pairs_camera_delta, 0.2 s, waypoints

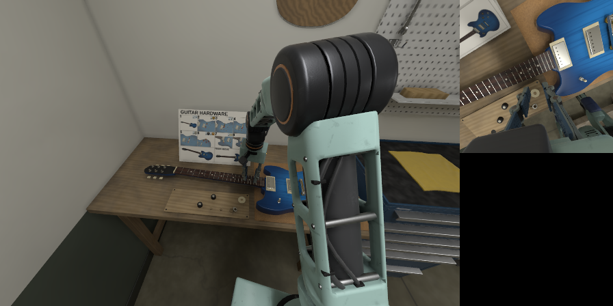R 90 105 714, 1 74 67, 95 21 -24, 32. Base. Head 15 42. Camera 687, 0 -74 -67

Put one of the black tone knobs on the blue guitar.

position x=-80 y=+13 z=-15 rotation rx=-0.3 ry=-1.7 rz=-1.1 | base forward=+0 left=+0 turn_left=+0.0
